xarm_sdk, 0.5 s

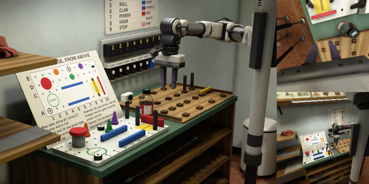R 492 254 160, 0 1 -100, 90 43 0, 34. Base. Camera -830 1109 568, 85 -46 -27, -48 -88 1
arm.set_servo_cartesian([492.3, 254.2, 160.0, 179.9, -0.5, 115.7])
arm.set_gripper_position(263)
base.move(0.0, 0.0, 0.0)

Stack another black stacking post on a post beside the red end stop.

arm.set_servo_cartesian([569.1, 153.1, 160.2, 180.1, -0.3, 115.7])
